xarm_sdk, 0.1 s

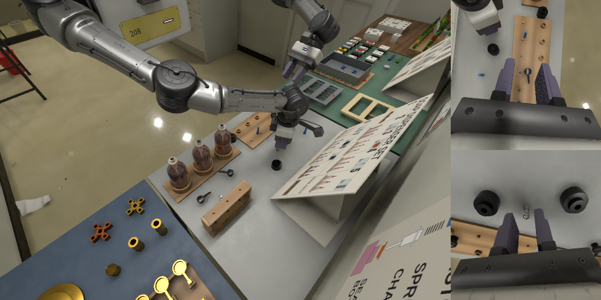R 566 130 54, 0 0 -100, 50 -87 0, 26. L 470 270 205, -5 -70 -71, -100 7 0, 32. Base. Camera 789 -329 608, -47 41 -78, 69 73 -3
right.set_servo_cartesian([565.8, 130.3, 53.6, 180.0, 0.3, 30.0])
right.set_gripper_position(234)
left.set_servo_cartesian([469.9, 269.7, 205.4, -180.0, -44.9, -93.8])
left.set_gripper_position(293)
base.move(0.0, 0.0, 0.0)

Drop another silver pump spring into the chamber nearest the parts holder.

right.set_servo_cartesian([566.3, 130.5, 53.7, 179.9, 0.0, 29.9])
left.set_servo_cartesian([470.2, 270.2, 205.9, -180.0, -44.9, -93.8])
